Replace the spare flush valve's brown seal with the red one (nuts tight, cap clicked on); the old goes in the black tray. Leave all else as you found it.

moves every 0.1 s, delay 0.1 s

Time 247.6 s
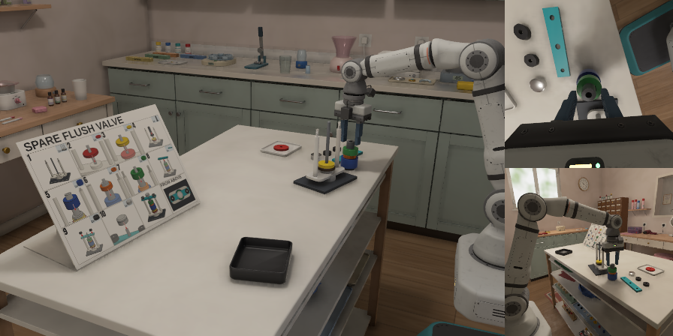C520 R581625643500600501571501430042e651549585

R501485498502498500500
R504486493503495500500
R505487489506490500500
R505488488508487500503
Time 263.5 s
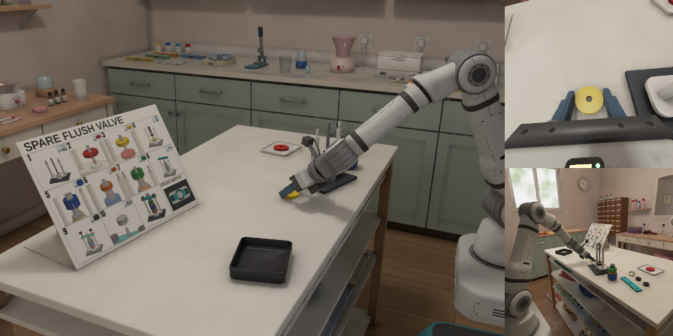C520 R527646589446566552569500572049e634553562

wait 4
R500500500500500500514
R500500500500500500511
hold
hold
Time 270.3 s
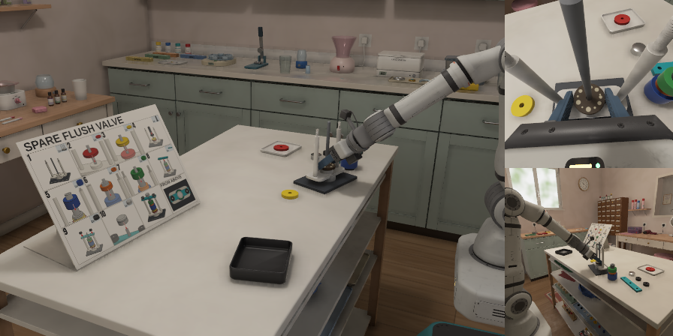C520 R556634615446566552569500572055e664545567

R500494499
R500494499
R500494500
R500494500
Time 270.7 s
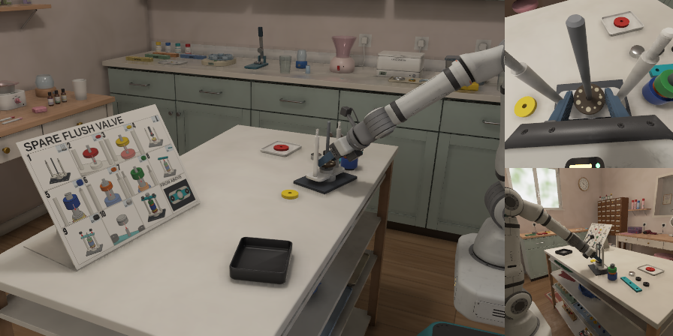C520 R556632615446566552569500572055e666544567

R500494501
R500494500
R500494500
R500495499
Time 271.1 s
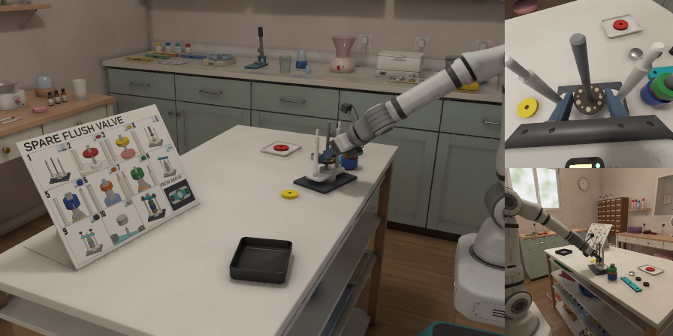C520 R556629615446566552569500572055e667544567

hold
hold
hold
R500494500
R500488500
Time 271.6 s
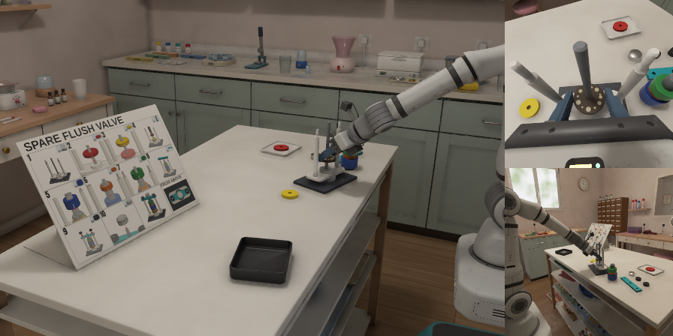C520 R556628615446566552569500572055e667544567

R500484501
R499485501
R500486501
R500485500
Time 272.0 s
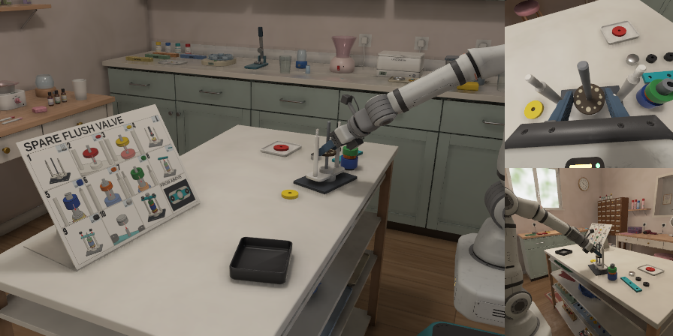C520 R556623615446566552569500572055e670544566

R500484500
R500485500
R500485500
R500485500
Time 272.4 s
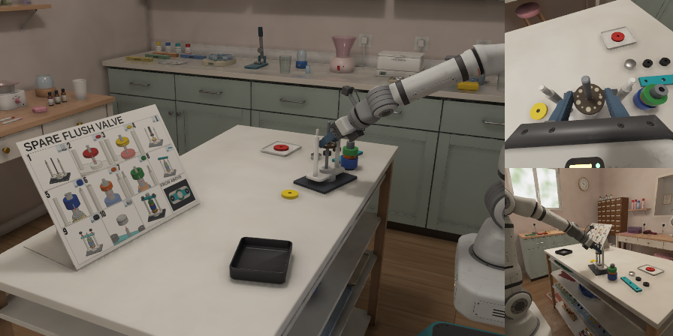C520 R556616615446566552569500572055e672544565

R500484500
R500484500
R500484500
R500484500
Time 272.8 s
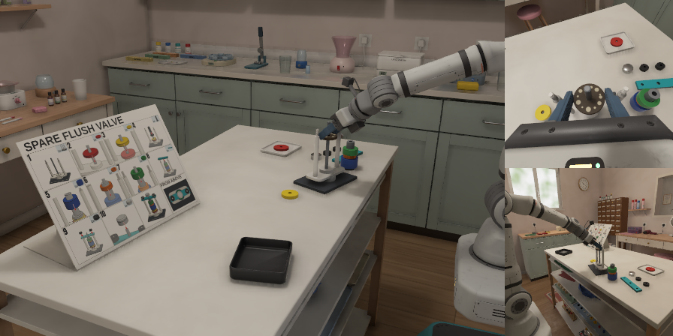C520 R556610615446566552569500572055e675544565

R500484500
R500484501
R500484501
R500485500
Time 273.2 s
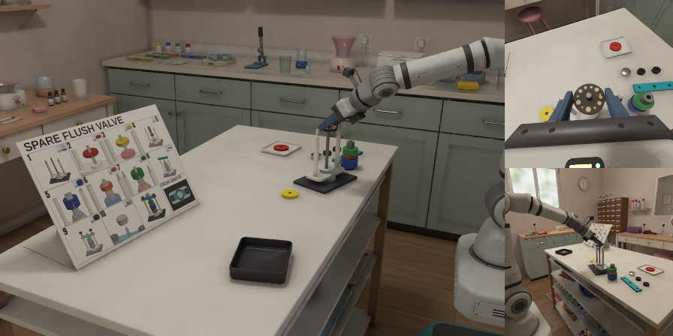C520 R556603615446566552569500572055e676544565

R500485500
R500486500
R500490500
hold
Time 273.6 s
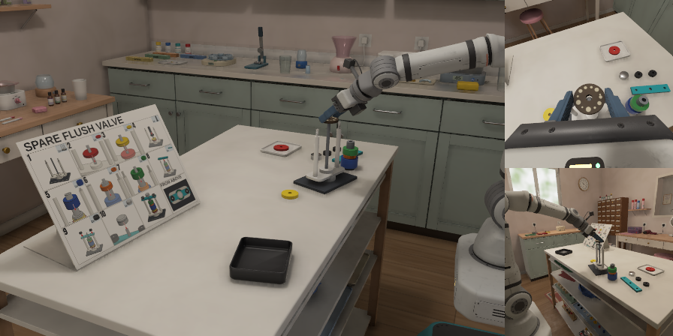C520 R556597615446566552569500572055e677544564

hold
hold
R496499494
R490499488
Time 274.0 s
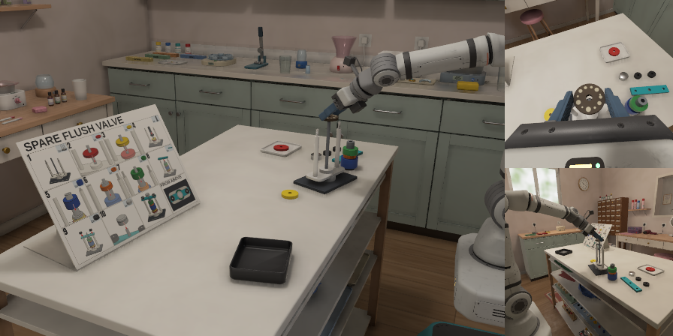C520 R556596615446566552569500572055e677544564

R484498480
R481497475
R479497469
R478497466500499500500
